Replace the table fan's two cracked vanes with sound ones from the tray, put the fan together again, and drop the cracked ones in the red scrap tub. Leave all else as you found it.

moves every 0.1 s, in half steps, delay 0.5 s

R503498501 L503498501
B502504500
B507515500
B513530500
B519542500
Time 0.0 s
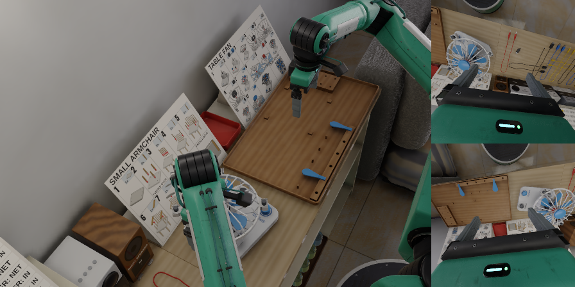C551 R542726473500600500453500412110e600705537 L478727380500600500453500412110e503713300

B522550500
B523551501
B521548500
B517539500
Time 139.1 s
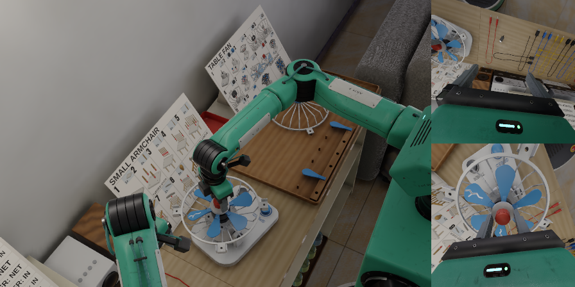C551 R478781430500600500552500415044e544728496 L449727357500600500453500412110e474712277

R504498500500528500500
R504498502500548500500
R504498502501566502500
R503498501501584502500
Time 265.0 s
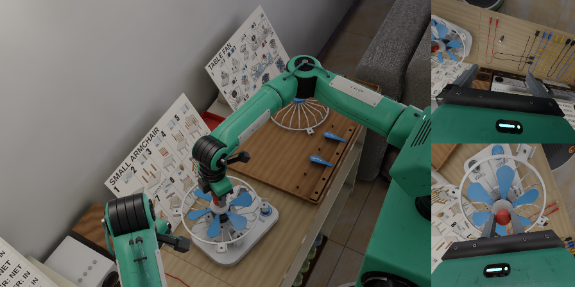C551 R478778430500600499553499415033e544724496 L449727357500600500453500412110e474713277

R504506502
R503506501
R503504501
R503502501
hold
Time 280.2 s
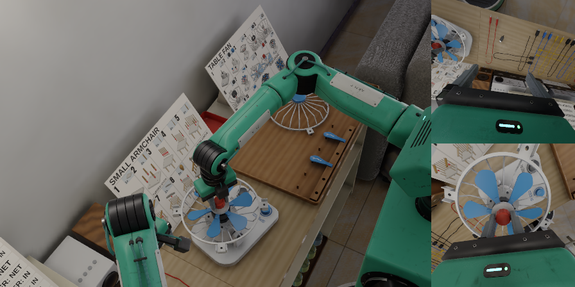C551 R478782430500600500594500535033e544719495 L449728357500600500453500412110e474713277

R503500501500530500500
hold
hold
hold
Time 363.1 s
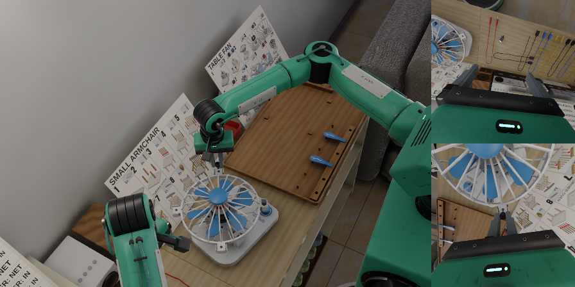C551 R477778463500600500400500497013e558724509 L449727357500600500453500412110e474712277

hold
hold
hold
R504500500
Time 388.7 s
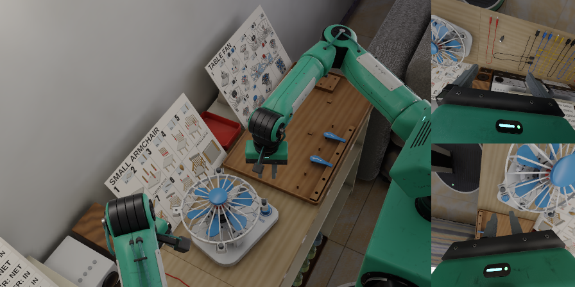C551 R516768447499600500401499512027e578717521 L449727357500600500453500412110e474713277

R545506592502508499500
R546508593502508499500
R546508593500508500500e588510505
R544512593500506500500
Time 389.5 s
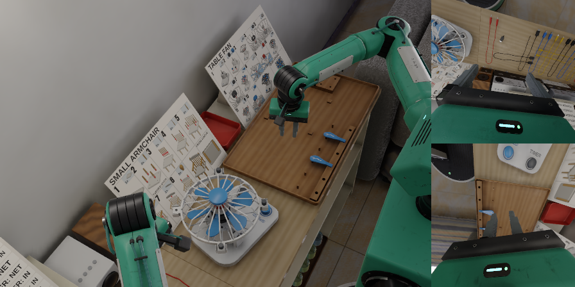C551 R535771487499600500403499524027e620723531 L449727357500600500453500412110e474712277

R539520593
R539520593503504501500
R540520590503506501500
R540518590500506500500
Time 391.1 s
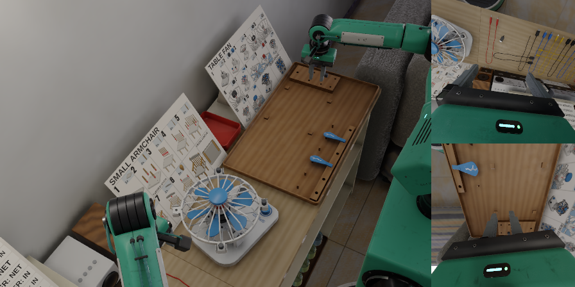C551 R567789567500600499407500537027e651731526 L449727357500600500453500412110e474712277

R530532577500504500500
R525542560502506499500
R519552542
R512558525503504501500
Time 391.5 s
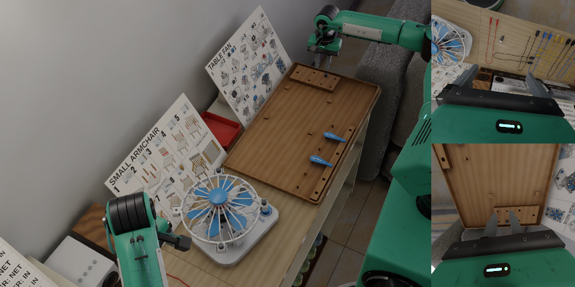C551 R576794587500600500409500541027e647731528 L449727357500600500453500412110e474712277

R508556514503504501500
R507548508502504499500
R503538505
R503526505
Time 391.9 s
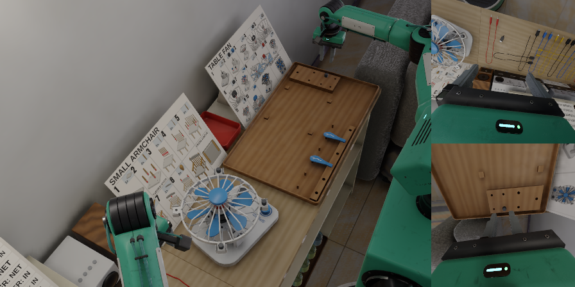C551 R582802602500600499410500544027e638734530 L449727358500600500453500412110e474712277

R504514502501502502500
R502504499
hold
hold
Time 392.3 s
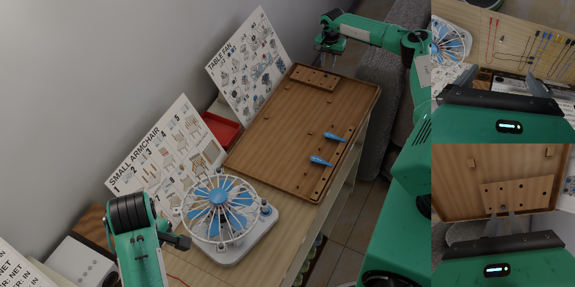C551 R584814606500600500411500546027e634738530 L449727357500600500453500412110e474712277

hold
hold
hold
R497496495
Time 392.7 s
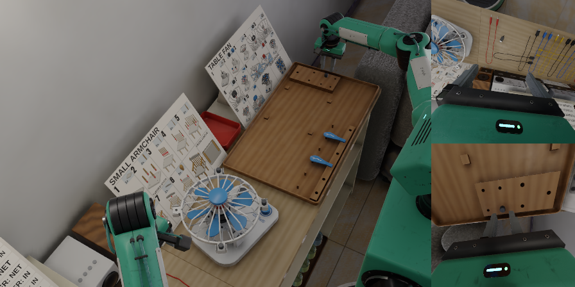C551 R584818606499600500412499547027e633739530 L449727357500600500453500412110e474712277

hold
R500496496
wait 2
R500502496
R500506496
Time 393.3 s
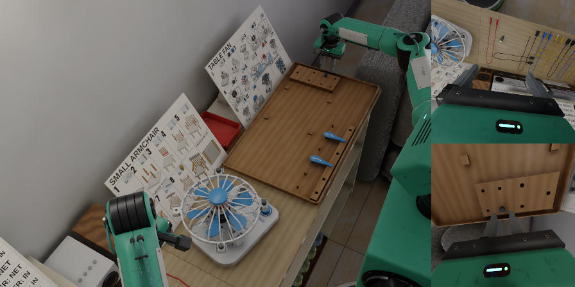C551 R583817606499600500412499547027e633738530 L449727357500600500453500412110e474712277

R500512496
R501518495
R501522495e486504503
R502520496
R501512497
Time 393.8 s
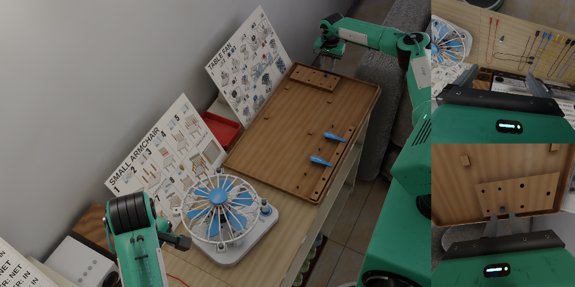C551 R584818606499600500412499547027e633738530 L449727357500600500453500412110e474712277

R501508497
R501504497
hold
hold
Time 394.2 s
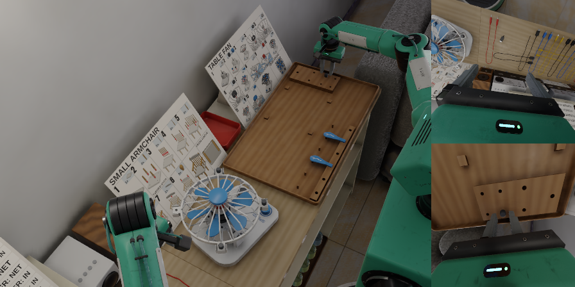C551 R584822605499600500412499547027e632739530 L449727357500600500453500412110e474713277

hold
R501496497500500500495
R503496498
hold
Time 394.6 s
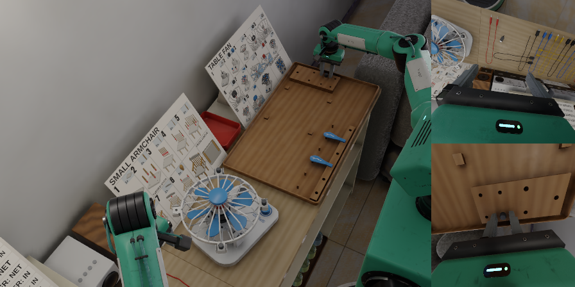C551 R583825605499600500412499547027e632740530 L449727357500600500453500412110e474713277

hold
R501496497502500499478
hold
R501498497500500500500
hold
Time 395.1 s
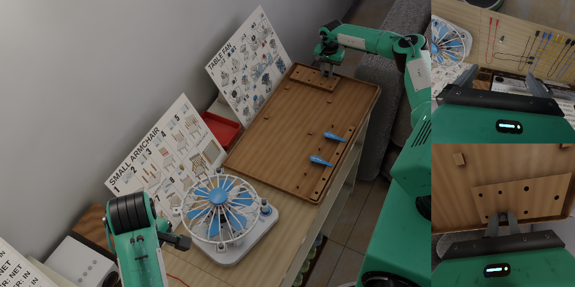C551 R584825605499600500412499547022e632740530 L449727357500600500453500412110e474713277

hold
hold
hold
hold
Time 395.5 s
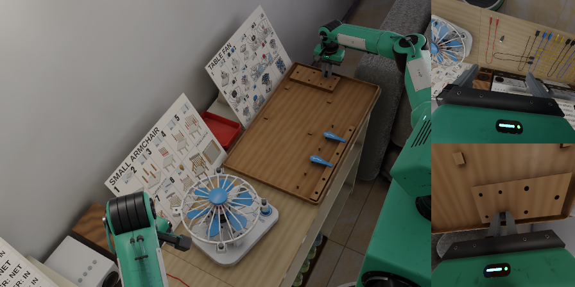C551 R584825605500600500412499547013e632740530 L449727357500600500453500412110e474713277

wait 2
R501488497
R501478497
R501464497
R500454496
R495444487500498500500
R484442477500494500500
R467448454500486500500
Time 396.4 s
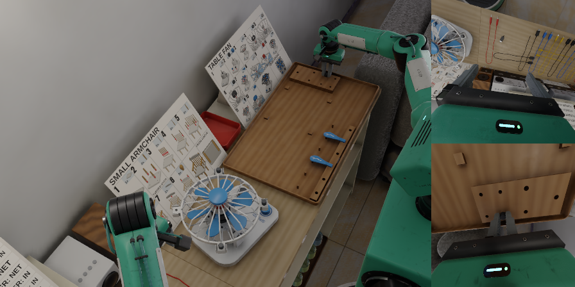C551 R584823606500600500412500547013e632739530 L449727358500600500453500412110e474713277

R452456433500480500500
R446458421500476500500
R445458419498474501500
R443460420497476499500
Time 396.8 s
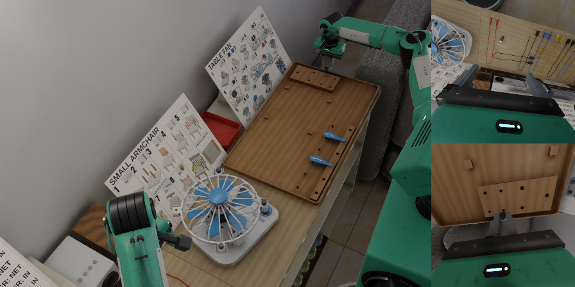C551 R582813603499600501411499545013e637736530 L449727357500600500453500412110e474713277

R440464419499476498500
R437462418500474500500e488488502
R439460417498474501500
R441460416498476501500
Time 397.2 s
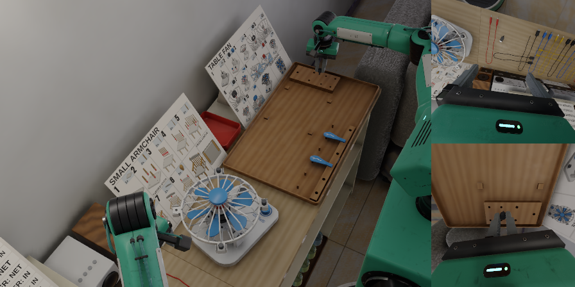C551 R571804588499600501405499530013e642733529 L449727357500600500453500412110e474713277

R440462419500476500500
R441460421500476500500
R441460421498476501500
R443460420498476501500e457486506 Le499500503
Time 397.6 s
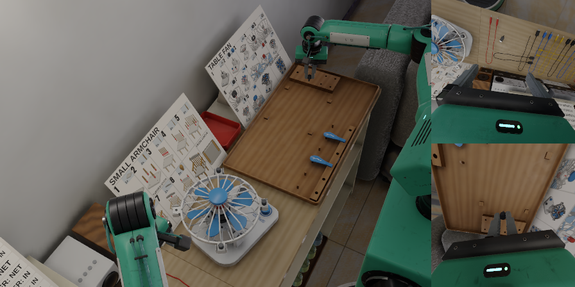C551 R558796572500600500401500512013e641731529 L449727357500600500453500412110e474712277

R442460418500474500500
R442458418500474500500
R440460419500476500500
R440462419500476500500
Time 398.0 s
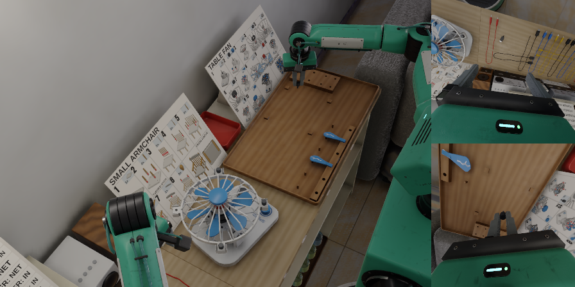C551 R546788555499600500400499494013e636730530 L449727357500600500453500412110e474712277

R440462419500476500500
R441462421497476499500e432478497
R442462423498474501500
R444460422500474500500
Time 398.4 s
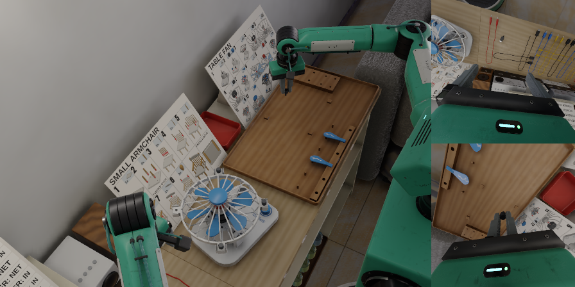C551 R533780538500600500403500476013e626727531 L449727357500600500453500412110e474712277

R445460419500476500500
R442462418500476500500
R441468421500474500500
R438476420498472501500
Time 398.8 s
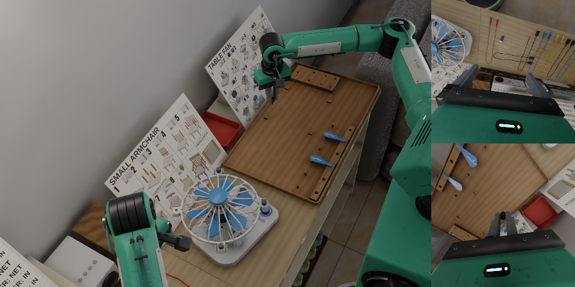C551 R520772521500600500409499458013e613723531 L449727357500600500453500412110e474713277

R436484419498470501500
R434490420500468500500e413486469
R434492420501468502500
R434494420501468502500
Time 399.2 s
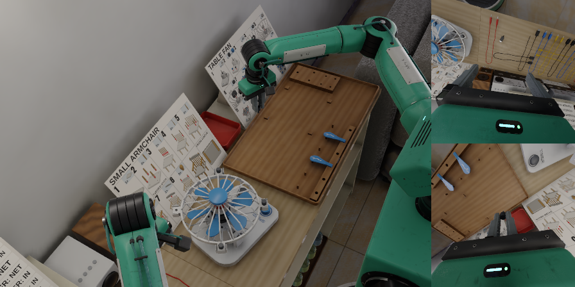C551 R507765504500600500418500442013e597720528 L449727357500600500453500412110e474713277

R434496420498468501500
R434492420498468501500
R432492421501468502500
R435494422501470502500
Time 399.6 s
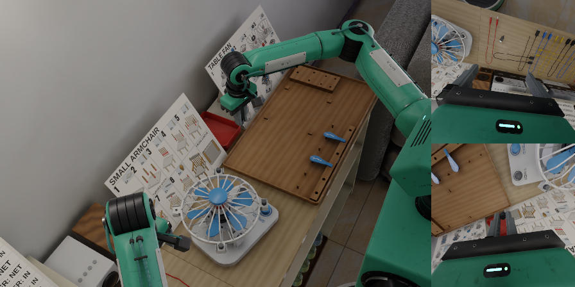C551 R495763490500600500431500427013e584718524 L449727357500600500453500412110e474712277

R435494422501470502500
R435494422499468503500
R434496420498468501500
R437502421500470500500
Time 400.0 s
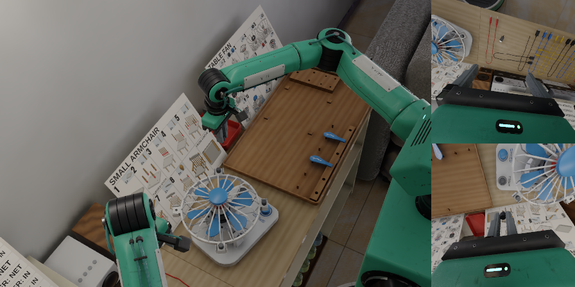C551 R478762471500600500453500412013e562716511 L449727357500600500453500412110e474712277

R438510420501470502500
R443518424501472502500
R452522433499476503500
R461526444499480503500
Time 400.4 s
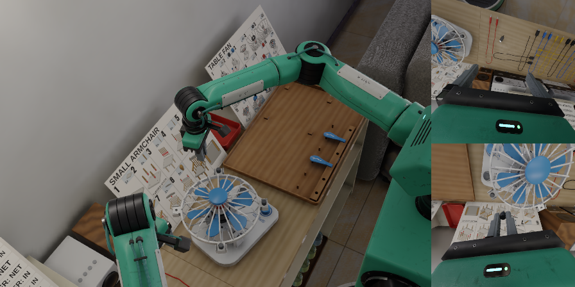C551 R464761454501600499475499403013e546716497 L449727357500600500453500412110e474712276

R470528455501484502500
R479532468500490500500
R489536481
R498536492
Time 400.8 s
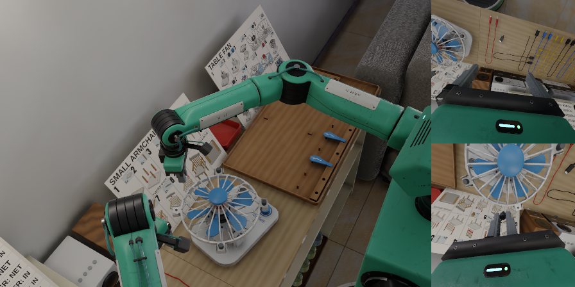C551 R451764437501600499495500400013e534718480 L449727357500600500453500412110e474712277

R502530496
R503522498499498503500
R502514499
R503506501500500500500
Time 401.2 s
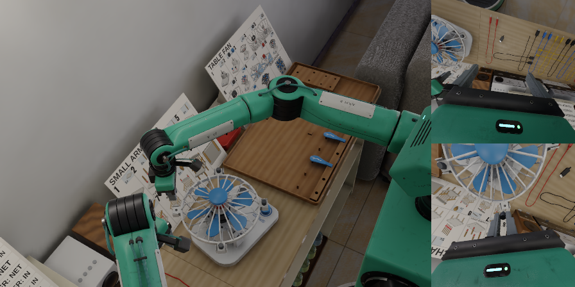C551 R446771430501600500503500400013e530720472 L449727357500600500453500412110e474712277

R503500501
hold
hold
hold
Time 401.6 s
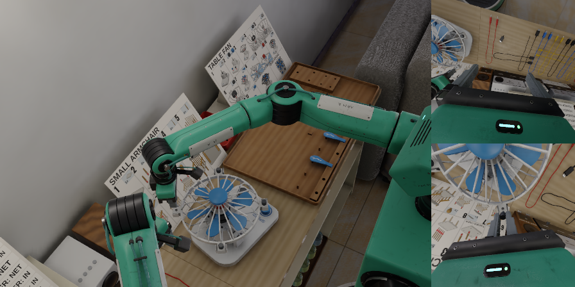C551 R445777429500600499504499400013e529724472 L449727357500600500453500412110e474712277

hold
R506498503
hold
hold
R504498502
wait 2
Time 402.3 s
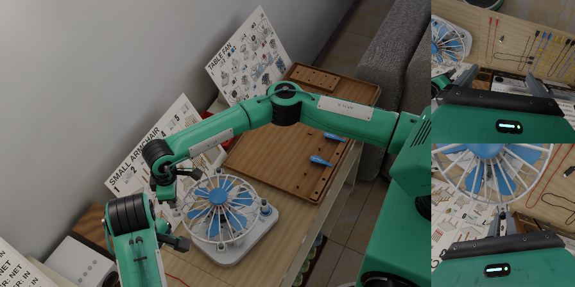C551 R445777429500600499503499400013e529725472 L449727357500600500453500412110e474712277

R503500501
R503502501
R503506501503500501500
R502508499504500500500
R502510499
R502512499
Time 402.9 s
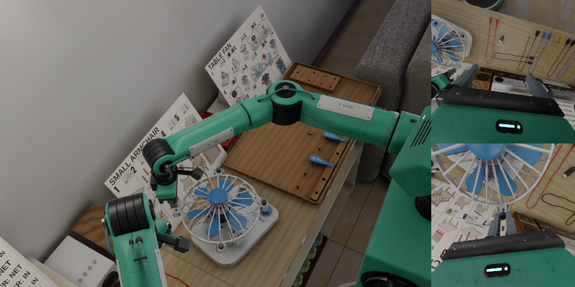C551 R446778430500600499503499400013e529725472 L449727357500600500453500412110e474712277

R503510501501500502500
R503506501
R503502501
hold
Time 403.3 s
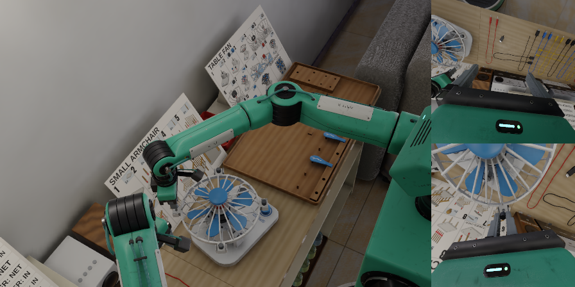C551 R445779429500600501503501400013e529725471 L449727357500600500453500412110e474712277

hold
hold
R504500500
R504502500
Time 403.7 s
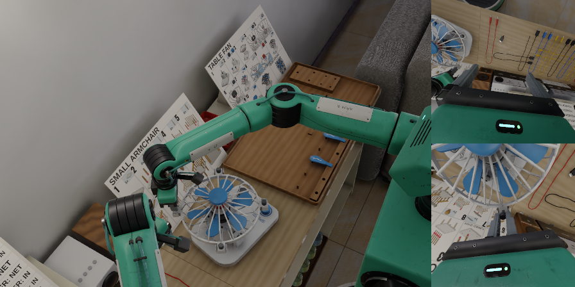C551 R445781429500600502503502400013e529726471 L449727357500600500453500412110e474712277

R504504500
R503504501
R503506501
R504506500
R504508500
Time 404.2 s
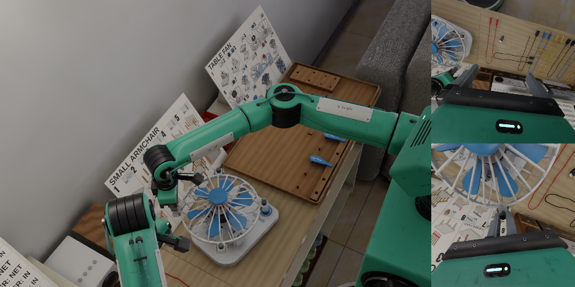C551 R445782429500600502503502400013e529726471 L449727357500600500453500412110e474712277

R503510501
R503510501
R504508500
R504510500
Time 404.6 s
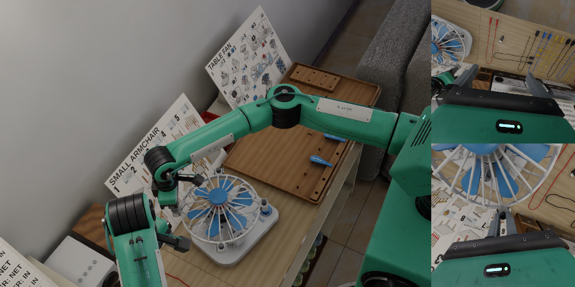C551 R445783429500600502503502400013e529727471 L449727357500600500453500412110e474712277

R504512500
R504514500
R504514500
R504512500
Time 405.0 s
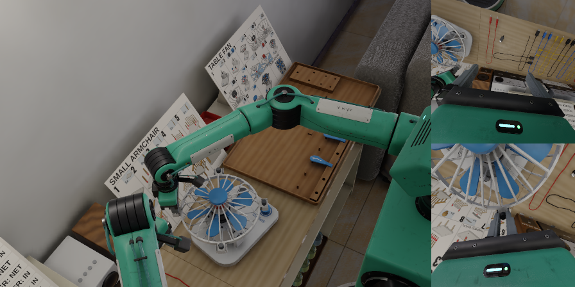C551 R445784429500600502503502400013e529728471 L449727357500600500453500412110e474712277

hold
hold
R504506500
R504502500
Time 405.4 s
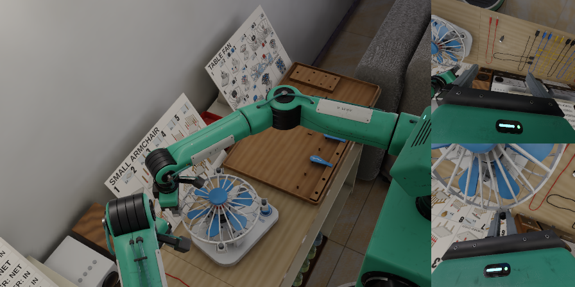C551 R445786429499600502503502400013e529728471 L449727357500600500453500412110e474712277

R504500500
R504498500
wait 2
R505498501500500500515
R505498501500500500514
hold
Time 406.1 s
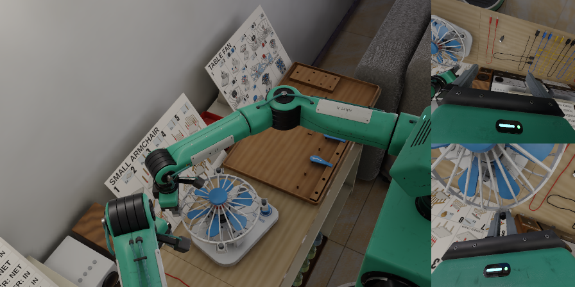C551 R445786429500600502503502400013e529728471 L449728357500600500453500412110e474712277

hold
hold
hold
hold
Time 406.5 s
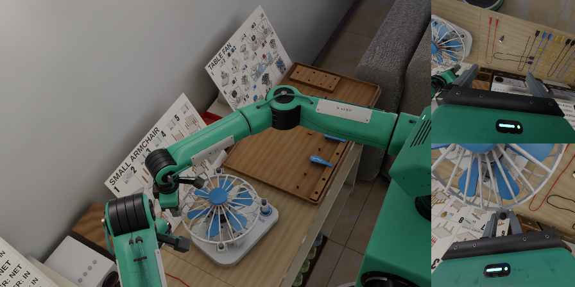C551 R445786429500600502503502400028e529728471 L449727357500600500453500412110e474712277

hold
R503486501
R502474499
R503456501498500501500
R505444501497500499500
R507430505497500499500
R513424511497500499500
R528434525498502501500
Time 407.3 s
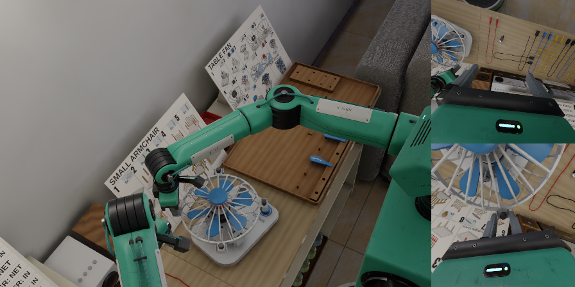C551 R445783429500600502503502400027e529727471 L449727357500600500453500412110e474712277

R545452543498506501500e530472552
R561474559498508501500
R571484568499508498503
R576490569499508498500
